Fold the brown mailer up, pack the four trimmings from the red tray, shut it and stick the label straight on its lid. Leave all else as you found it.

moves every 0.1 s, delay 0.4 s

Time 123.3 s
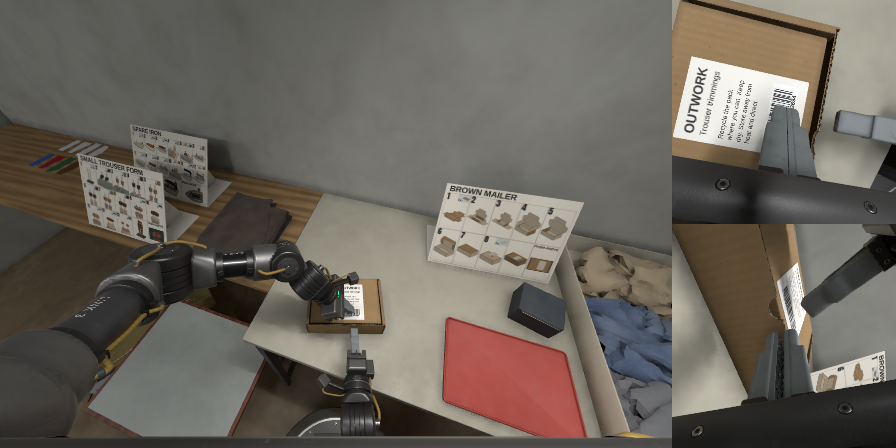C548 R514688315501521598501402521010e560646216 L511682330551586503499504400005e418604315 E500548

R557482509e552488502 L447485505
R557486510e551486505 L449485504
R558488511e551483507 L449485504
R557489512e550481508 L450486504
R553489512e545479508 L453487505
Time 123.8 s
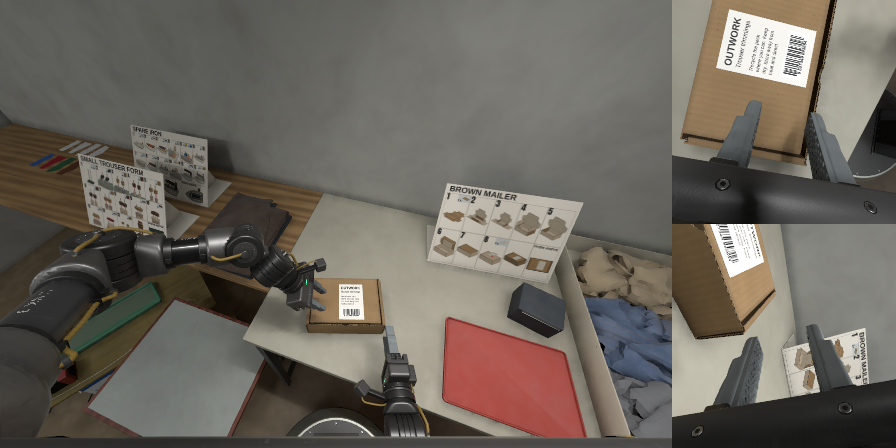C548 R538674311501521598500402521040e586643210 L488671332550586503499504400040e396595314 E500548

R535493508e529485506 L468492503
R515497503e511493503
Re500501501 L499500500
hold
hold
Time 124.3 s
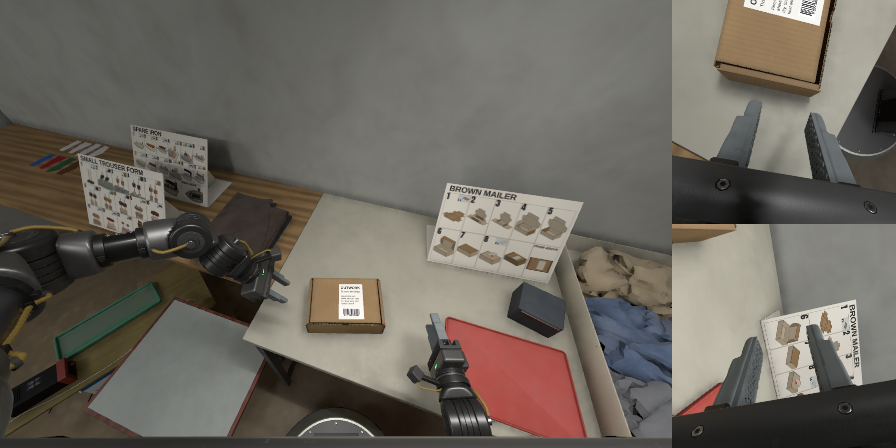C548 R565667317501521598501402521040e611634214 L463664335550586503499504400040e376585305 E500548

hold
hold
L501500499
hold
hold
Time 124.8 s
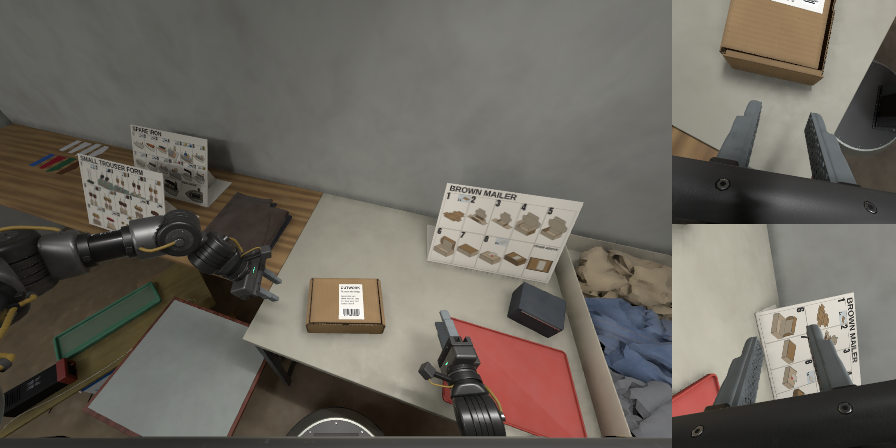C548 R569666318501521598501402521040e614632215 L460663335550586503499504400040e374584304 E500548

hold
hold
L500499500
hold
hold
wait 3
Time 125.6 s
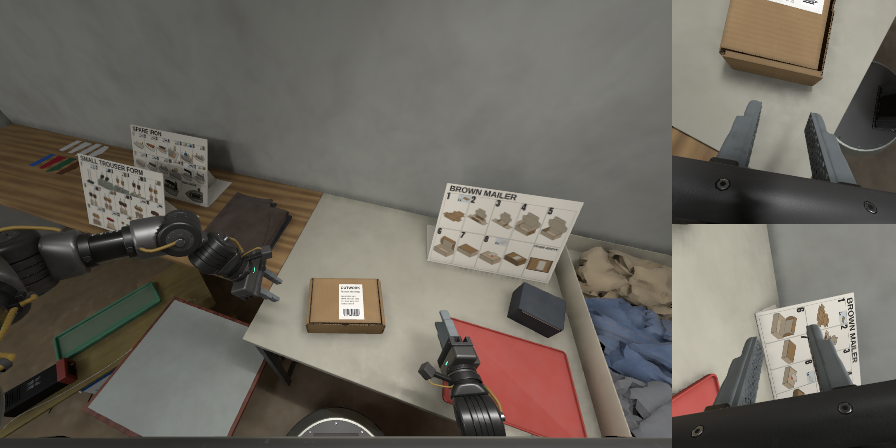C548 R569666318501521598501402521040e614632215 L460663335550586503499504400040e374584304 E500548

hold
hold
hold
hold
hold
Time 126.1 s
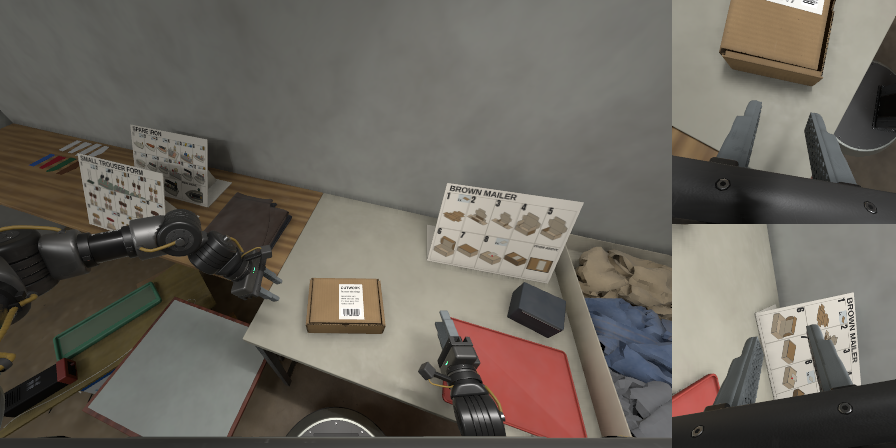C548 R569666318501521598501402521040e614632215 L460663335550586503499504400040e374584304 E500548

hold
hold
hold
hold
hold
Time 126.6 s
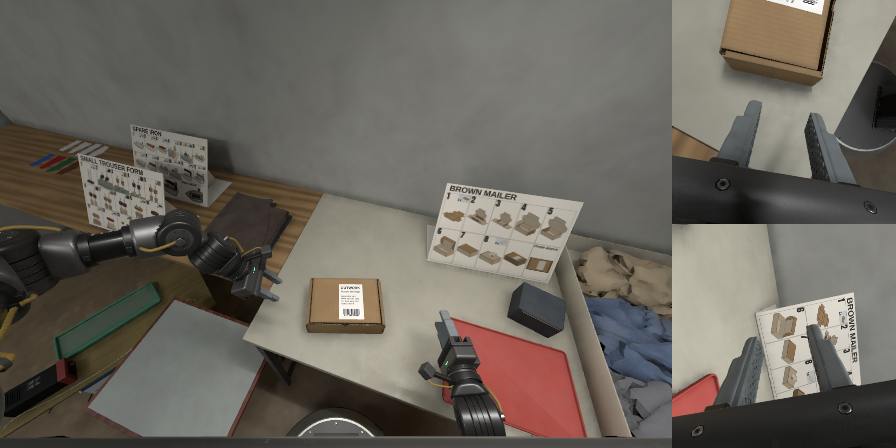C548 R569666318501521598501402521040e614632215 L460663335550586503499504400040e374584304 E500548

done
